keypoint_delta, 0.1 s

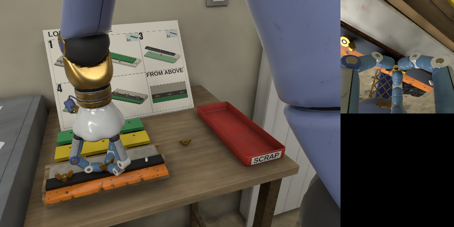R -134 330 396, 0 100 0, 93 0 36, 10, tips 0 -14 131, 9 5 131, -12 7 132. Base. Camera 381, -1 46 89, 100 2 0

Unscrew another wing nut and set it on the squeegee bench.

R499500500514500495484500504t500506496i492496494m510494493 B500500500
